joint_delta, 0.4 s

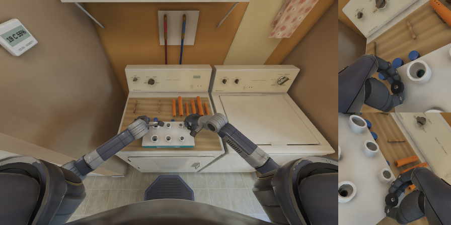R joints 72 40 -105 105 35 -56 5, 435 -130 990, 0 1 -100, 83 56 0, 23, tips 16 27 124, 24 65 125, 6 66 126, -10 43 56, -22 42 51. L joints 62 34 -108 109 -1 -80 65, 432 140 990, 0 1 -100, -98 -20 0, 23, tips 15 -28 124, 24 -65 125, 6 -66 125, -10 -41 58, -21 -41 52. Torso joints 775. Base. Head 0 55. Camera 105 -1 1625, 57 0 -82, 0 -100 0

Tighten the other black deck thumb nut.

R500500501500501500500485t500511498i499495499m499495498r500500500l500500500 L550595455510628652360484t501476492i498512497m499512495r499499499l500500500 B500500500 E499500
